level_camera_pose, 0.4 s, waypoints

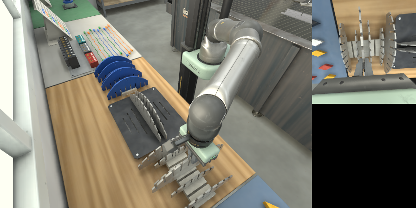R 104 509 233, 0 100 -1, -51 1 86, 5. Base. Camera 674, -2 74 68, 100 2 0
R526627308500600499449501586005 B500500500

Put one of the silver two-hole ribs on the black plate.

R518610319500600499430501571000
